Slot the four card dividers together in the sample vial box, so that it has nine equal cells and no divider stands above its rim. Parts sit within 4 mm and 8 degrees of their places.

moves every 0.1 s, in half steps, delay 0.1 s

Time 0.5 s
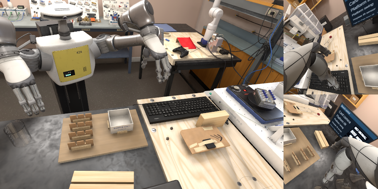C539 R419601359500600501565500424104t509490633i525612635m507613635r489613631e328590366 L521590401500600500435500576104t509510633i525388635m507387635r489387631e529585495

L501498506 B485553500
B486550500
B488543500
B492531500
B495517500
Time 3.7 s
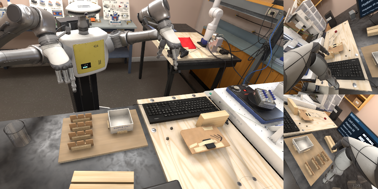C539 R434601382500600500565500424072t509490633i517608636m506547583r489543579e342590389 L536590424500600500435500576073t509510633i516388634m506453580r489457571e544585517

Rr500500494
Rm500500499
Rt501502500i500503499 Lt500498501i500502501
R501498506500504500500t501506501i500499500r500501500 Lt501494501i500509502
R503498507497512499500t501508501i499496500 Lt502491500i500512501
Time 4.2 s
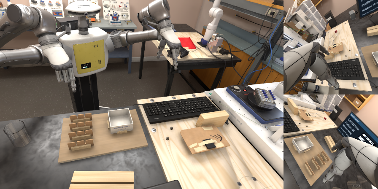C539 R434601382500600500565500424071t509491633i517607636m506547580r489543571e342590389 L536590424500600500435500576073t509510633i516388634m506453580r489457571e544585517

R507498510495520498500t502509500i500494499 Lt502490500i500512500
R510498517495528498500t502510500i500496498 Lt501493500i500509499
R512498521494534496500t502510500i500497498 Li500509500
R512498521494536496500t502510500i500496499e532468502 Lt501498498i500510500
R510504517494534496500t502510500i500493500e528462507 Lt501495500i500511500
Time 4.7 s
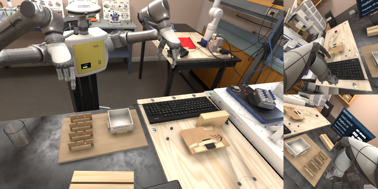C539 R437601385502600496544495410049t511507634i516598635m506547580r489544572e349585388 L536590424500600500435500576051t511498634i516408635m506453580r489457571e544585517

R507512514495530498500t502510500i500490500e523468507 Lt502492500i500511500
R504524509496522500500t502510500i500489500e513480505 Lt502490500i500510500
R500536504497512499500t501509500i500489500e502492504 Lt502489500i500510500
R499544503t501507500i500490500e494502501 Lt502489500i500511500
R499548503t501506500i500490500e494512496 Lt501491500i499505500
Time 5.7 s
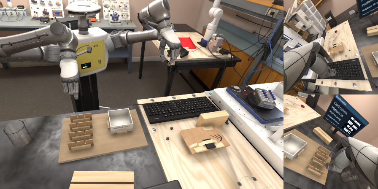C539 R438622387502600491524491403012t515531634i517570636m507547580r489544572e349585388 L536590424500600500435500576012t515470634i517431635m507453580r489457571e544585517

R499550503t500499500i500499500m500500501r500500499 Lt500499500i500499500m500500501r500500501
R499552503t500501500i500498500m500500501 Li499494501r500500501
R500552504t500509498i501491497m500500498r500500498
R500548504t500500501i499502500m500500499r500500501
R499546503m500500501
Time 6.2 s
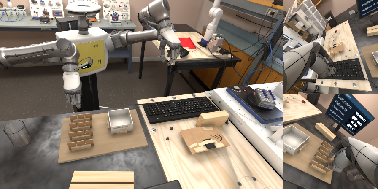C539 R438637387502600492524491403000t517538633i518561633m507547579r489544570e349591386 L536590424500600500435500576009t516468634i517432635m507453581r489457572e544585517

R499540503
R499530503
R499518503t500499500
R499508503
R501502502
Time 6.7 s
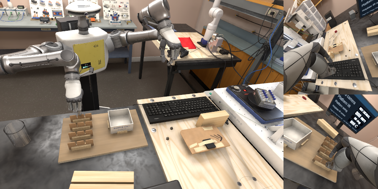C539 R438646387502600492524491403009t516533634i516568635m507547581r489544572e349594385 L536590424500600500435500576009t516468634i517431635m507453581r489457572e544585517

hold
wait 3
R500498504 L500498504
R499496507 L499496507
hold
hold
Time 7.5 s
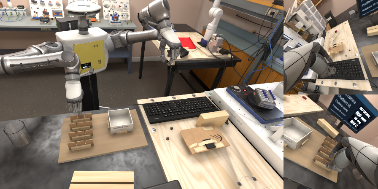C539 R438646387503600492524491403009t516533634i516568635m507547581r489544572e349594385 L536589425500600500435500576009t516468634i517431635m507453581r489457572e544585517

hold
hold
R496508502t500504500i500498500
R496518502500502500500t501506500i500496500
R496524502
R498524501t501505500i501496500
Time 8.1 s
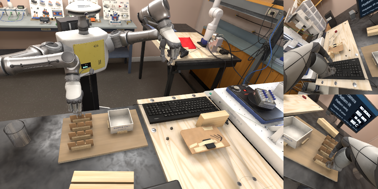C539 R438649387502600492524491403003t516537634i517566635m507547581r489544572e349596385 L536589425500600500435500576009t516468634i517431635m507453581r489457572e544585517

R500514500t501504500i501496500
Rt501504500i501496500
Rt501504500i500496500
R499496503t501504500i500496500
R499494503t501504500i500496500
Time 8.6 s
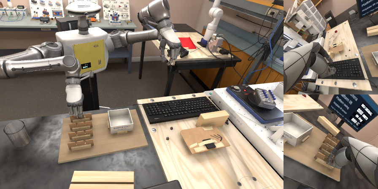C539 R438652387502600492523491403000t517543635i518560636m507547581r489544572e349597385 L536589425500600500435500576009t516468634i517431635m507453581r489457572e544585517

R499490503t500504499i500497499m500500499r500500499
R499472503t500508497i501493497m500500497r500500497
R501452502t501511495i502489495m500500496
R504438503500498500500t501511496r500500497
R511434504500492500500t501511496i502489496m500500497r500500497e502470508
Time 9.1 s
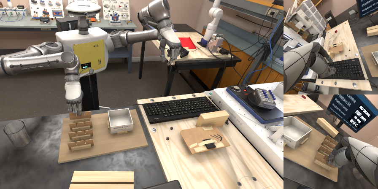C539 R438644387503600492524491403000t518544634i518559635m507547577r489544569e349593386 L536589425500600500435500576009t516468634i517431635m507453581r489457572e544585517

R529450500500480500500t501511496m500500497r500500497
R549472496500472500500t501511496m500500497r500500497
R573488494500468500500t501511496m500500497r500501497
R592496493500468500500t501511496m500500497r500501497
R601500494499480498500t501511496m500500497r500501497
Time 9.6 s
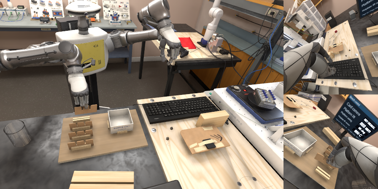C539 R449635386503600493542492410000t518544634i518559635m507548573r489544564e353591385 L536589425500600500435500576009t516468634i517431635m507453581r489457572e544585517

R604500494499492498500t501511496m500500497
R604500494499496498500t501511496m500500497r500501498
R600500496t501511496m500501497
R585502497t501511496r500501499
R565506497t501511496
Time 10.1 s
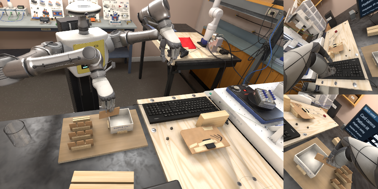C539 R479635383504600494551493414000t518545634i518559635m507548568r489546560e382594383 L536589425500600500435500576009t516468634i517431635m507453581r489457572e544585517

R541508498t501511496
R520508499t501511496
R505508502t501511496
Rt501511496
R498502501t501511496
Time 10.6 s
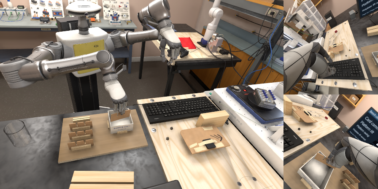C539 R487637383504600493551492414000t518545634i518559635m507549568r489546560e388595384 L536589425500600500435500576009t516468634i517431635m507453581r489457572e544585517

Rt501511496
Rt500511496
R499498503t500511496
Rt500511496
R498500501503500496500t500511496
R496506497505500493500t500511496
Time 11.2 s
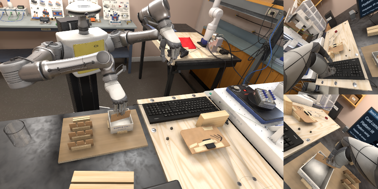C539 R487638383505600493551492414000t518545634i518559635m507549568r489546560e388595384 L536589425500600500435500576009t516468634i517431635m507453581r489457572e544585517

R496512497505500493500t500511496
R497518499505502496500t500511496
R498524501504512498500t500511496
R499528503502522499500t500511496
R500528504500528500500t500511496
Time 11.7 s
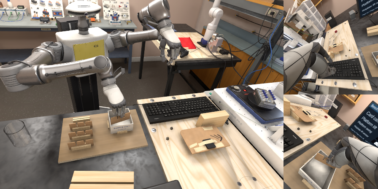C539 R487642382509600497547493412000t518545634i518559635m507549568r489546560e386599383 L536589425500600500435500576009t516468634i517431635m507453581r489457572e544585517

R498526505498530501500t500511496
R499524503498526501500t500511496
R499520503500522500500t500511496
R497514504500512500500t500511496
R498508501t500511496
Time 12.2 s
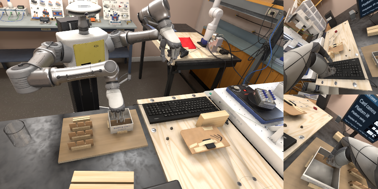C539 R487650382508600495523493403000t518545634i518559635m507549568r489546560e393601384 L536589425500600500435500576009t516468634i517431635m507453581r489457572e544585517

Rt500511496
Rt500510497
Rt500510497
Rt500511496
R498498501t500511496
Rt500511496
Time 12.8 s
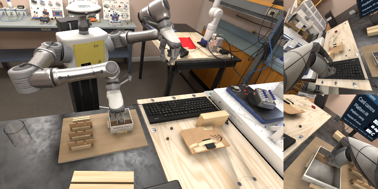C539 R487650382508600495523493403000t518545634i518559635m507549568r489546560e393601384 L536589425500600500435500576009t516468634i517431635m507453581r489457572e544585517

Rt500511496
Rt500511496
Rt500509497i502490497
Rt500504499i501496499
Rt500499500i499500500
Ri499501500
hold
Rt500499500i500501500
Rt500498500i500502500
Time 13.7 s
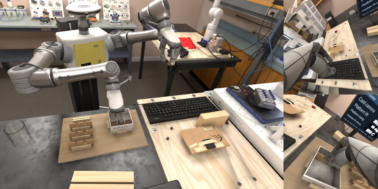C539 R487650382508600495523493403000t517543634i517560636m507549567r489546560e393601384 L536589425500600500435500576009t516468634i517431635m507453581r489457572e544585517

Rt499493499i500506499m500500502r500499502
Rt499493500i499506500m500499505r500499506
Rt499495500i499504500m500497506r500497507
Rm500500505r500498507
Rm500501505r500499505
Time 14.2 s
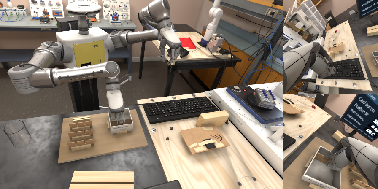C539 R487650382508600495523493403005t516536634i517567635m507546573r489544567e393601384 L536589425500600500435500576009t516468634i517431635m507453581r489457572e544585517

Ri500499500m500501504
hold
Rm500500502r500500501
Rm500500502
hold
Rm500500502
R498500501
hold
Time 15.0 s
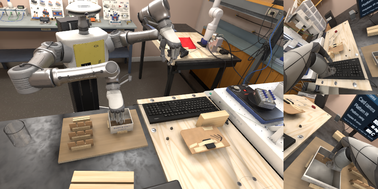C539 R487650382508600495523493403005t516535634i517566635m507547580r489543571e393601384 L536589425500600500435500576009t516468634i517431635m507453581r489457572e544585517

hold
hold
R499490503t499497500i499503500
R497480504
R495470503499500503500
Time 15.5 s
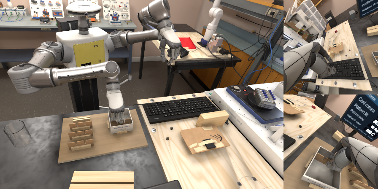C539 R487649382508600495523493403008t516534634i517567635m507548581r489543571e393601384 L536589425500600500435500576009t516468634i517431635m507453581r489457572e544585517

R492466502497500504500i500501500
R477476498496500506500
R458488496495500509500
R436496491496500506500
R414498488
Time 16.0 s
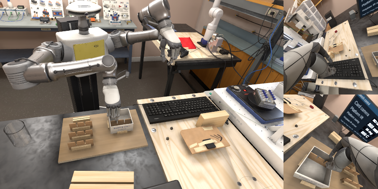C539 R478644381503600491523491403009t516533634i517568635m507548581r489543571e387596383 L536589425500600500435500576009t516468634i517431635m507453581r489457572e544585517

R402498485
R399498484
R400498486
R405500486
R419502488
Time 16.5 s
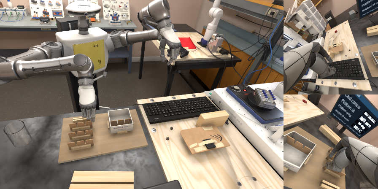C539 R451644376503600491523491403009t516532634i517568635m507548581r489543571e359595383 L536589425500600500435500576009t516468634i517431635m507453581r489457572e544585517

R438504492
R462506496
R482510500
R495508503
R499502503
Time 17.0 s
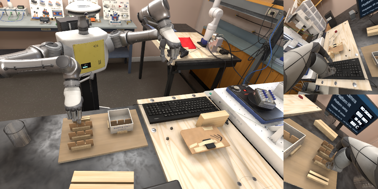C539 R441646374503600492523491403009t516532634i517568635m507548581r489543571e349595385 L536589425500600500435500576009t516468634i517431635m507453581r489457572e544585517

R499500503
hold
hold
hold
R501508502t500503500i500497500
R499518503t501504500i501495500
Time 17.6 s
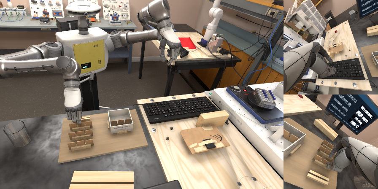C539 R441647374502600492523491403009t516533634i517568635m507548581r489543571e349596385 L536589425500600500435500576009t516468634i517431635m507453581r489457572e544585517

R498522501t501504500
R500518500t501504500i501495500
R501510502t501503500i500496500
Rt501503500i500495500
Rt500503500i500495500
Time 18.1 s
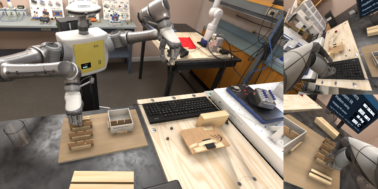C539 R441652374502600492523491403000t517539634i517560636m507548581r489543571e349597385 L536589425500600500435500576009t516468634i517431635m507453581r489457572e544585517

Rt501503500i501495500
Rt501504501
R499492503t500501500
R499476503t500505498i501493497m500499498r500500499
R499458503t501509496i502489496m500500496r500500497
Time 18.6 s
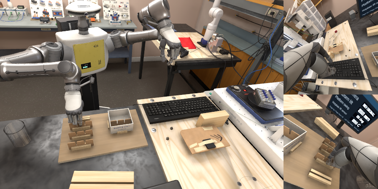C539 R441650374502600492523491403000t517541635i518556636m507547580r489543571e348596385 L536589425500600500435500576009t516468634i517431635m507453581r489457572e544585517

R502440504500498500500t501511496i502489496m500500496
R507432505498494501500t501512496i501489496m500500497r500500497
R523444511498484501500t501511497m500500497r500500497
R539466517500474500500t501511497m500500497r500500497
R560484524500468500500t501511496m500500497r500501497
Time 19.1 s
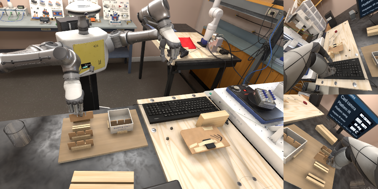C539 R446636376503600491535491407000t517542634i518556636m507547574r489543566e350592386 L536589425500600500435500576009t516468634i517431635m507453581r489457572e544585517

R580494533500468500500t501511496m500500497r500501497
R591498536500478500500
R594498539499488498500t501511496m500500497r500501497
R594498539
R589500537t501511496m500501497r500501498
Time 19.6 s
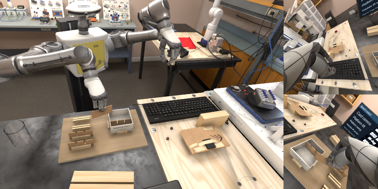C539 R471635385504600492550491414000t517542634i518556636m507547570r489545561e373593383 L536589425500600500435500576009t516468634i517431635m507453581r489457572e544585517

R576502532
R557506526
R534506515
R515506508
R504506505
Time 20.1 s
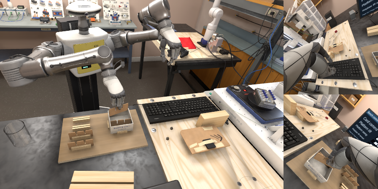C539 R485637390504600492550491414000t517542634i518556636m507548568r489546561e388594384 L536589425500600500435500576009t516468634i517431635m507453581r489457572e544585517

R501504502
hold
hold
hold
R496502502502500499500
R496506500503500496500
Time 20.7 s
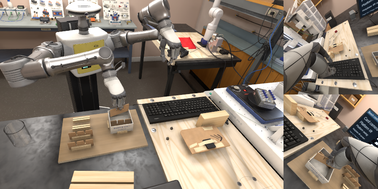C539 R485638391505600493550491414000t517542634i518556636m507548568r489546561e388594384 L536589425500600500435500576009t516468634i517431635m507453581r489457572e544585517

R497512499503500496500
R498520501
R499526503500510500500
R499528503500520500500
R499528503500526500500
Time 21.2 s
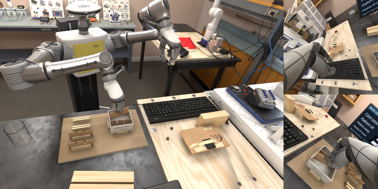C539 R485644390506600494544492410000t517542634i518556636m507548568r489546561e389597384 L536589425500600500435500576009t516468634i517431635m507453581r489457572e544585517

R499528503500530500500
R499526503500528500500
R499522503498522501500
R499514503498512501500
R498506501500504500500
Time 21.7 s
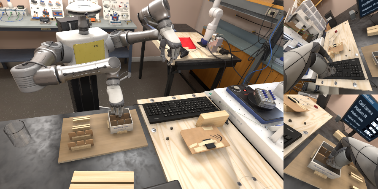C539 R485651390504600492523492403000t517542634i518556636m507548568r489546561e396600385 L536589425500600500435500576009t516468634i517431635m507453581r489457572e544585517

R496502502
hold
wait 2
Rt501505498i501494498
Rt500499500i500499500
Ri500501500
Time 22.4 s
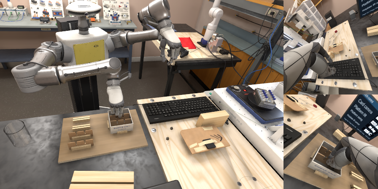C539 R485651390504600493523492403000t517541634i518557636m507548568r489546561e396600385 L536589425500600500435500576009t516468634i517431635m507453581r489457572e544585517

hold
Rt500499500i500501500
Ri500503500
Rt499497500i498512501m500500501r500500501
Rt499494500i498517500m500499506r500498505
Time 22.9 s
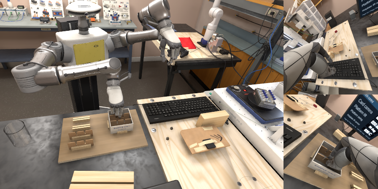C539 R485651390504600493523492403000t516538634i518558636m507548568r489546561e396600385 L536589425500600500435500576009t516468634i517431635m507453581r489457572e544585517

Ri499511498m500498508r500499506
Rt500498500i500502499m500499507r500499506
Rt500501500m499501504r500499505
Rt500502500m499500502r500499504
Rm500500502
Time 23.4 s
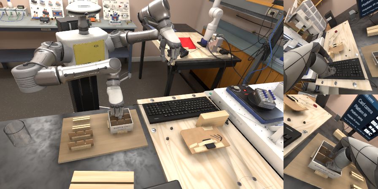C539 R485651390504600493523492403007t516534634i517567635m507547577r489543570e396600385 L536589425500600500435500576009t516468634i517431635m507453581r489457572e544585517

Ri500499500m500500502
Rm500500502r500500501
Rm500500502
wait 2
R498488501t499497500i499503500 L494498501498504492500
R498478501 L488498499496508487500
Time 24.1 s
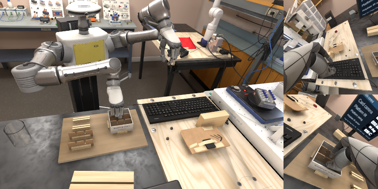C539 R485651390504600493523492403006t516535634i517566635m507547580r489543571e396600385 L536589425501600500435500576009t516468634i517431635m507453581r489457572e544585517

R496468502t500498500 L482498495494514478500
R492464497498500501500 L476496492492518470500
R478476486497500504500 L470496488492518469500
R462488476 L466498485492518469500
R442496462 L465498483492520469500
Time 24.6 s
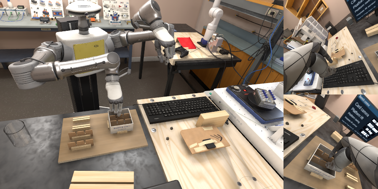C539 R481644388503600491523491403010t516532634i516569635m507547580r489543571e391596384 L531589422525597492449520584009t516468634i517431635m507453581r489457572e544585517

R427498449 L465498483492520469500
R417498442 L466498485492518469500
R414498441 L466500485492518470500
R414498441 L467500487492518470500
R418500444 L470500488492520469500
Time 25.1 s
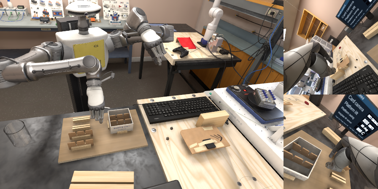C539 R460644373503600491523491403010t516532634i516569635m507547580r489543571e365596382 L523588416550584478474538589009t516468634i517431635m507453581r489457572e544587515

R430502451 L472500489492520469500
R444502462 L478500491492518470500
R465504477 L484502494492516475500e504508505
R484504490 L490500498494512483500
R496504500 L499500503496506491500
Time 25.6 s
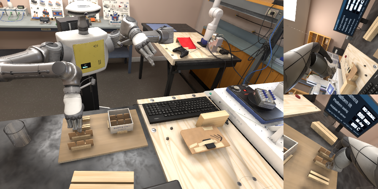C539 R445646362503600492523491403010t516532634i516569635m507547580r489543571e350596385 L517588412566566463501548588009t516468634i517431635m507453581r489457572e544589516

R499502503 L502500504
L499498503500500500500
R499498503 L499498503
hold
hold
